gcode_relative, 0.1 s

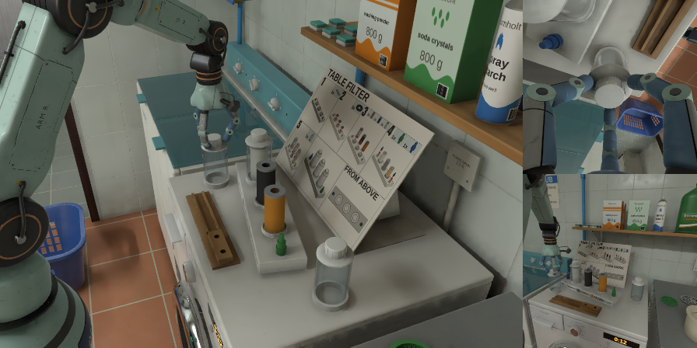R 402 276 133, 0 0 -100, -99 13 0, 49, tips 0 -32 146, 28 16 146, -28 17 146. Base. Camera 169 -694 659, 29 79 -54, 94 -35 0

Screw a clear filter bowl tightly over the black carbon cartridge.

G91 G1 X0.0 Y0.0 Z0.0 A0.0 B0.0 C0.0 S40.7
M100 (thumb) 0.0 1.9 0.0
M100 (index) -1.4 -0.8 0.0
M100 (middle) 1.4 -0.7 0.0
